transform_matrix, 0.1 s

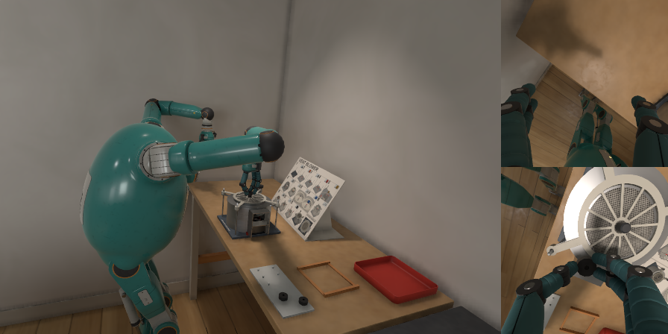R 389 -109 194, 1 1 -100, 89 47 1, 18, tips 0 -17 145, 12 18 146, -12 18 147. L 339 380 217, 2 0 -100, 57 -82 1, 126, tips 0 75 146, 12 -74 147, -12 -74 147. Base. Camera -112 -1209 615, 40 88 -25, 92 -39 8
right matrix: -0.465 0.885 0.006 0.389 0.885 0.465 0.007 -0.109 0.004 0.009 -1.000 0.194; gripper: 0.018; thumb: 0.000 -0.017 0.145; index: 0.012 0.018 0.146; middle: -0.012 0.018 0.147
left matrix: 0.819 0.574 0.016 0.339 0.574 -0.819 0.002 0.380 0.015 0.008 -1.000 0.217; gripper: 0.126; thumb: 0.000 0.075 0.146; index: 0.012 -0.074 0.147; middle: -0.012 -0.074 0.147
base: 0.000 0.000 0.000

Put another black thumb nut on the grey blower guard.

right matrix: -0.642 0.767 0.005 0.377 0.767 0.642 0.007 -0.050 0.003 0.008 -1.000 0.206; gripper: 0.003; thumb: 0.000 -0.003 0.139; index: 0.012 0.007 0.143; middle: -0.012 0.006 0.143
left matrix: 0.819 0.574 0.017 0.339 0.574 -0.819 0.001 0.381 0.015 0.009 -1.000 0.217
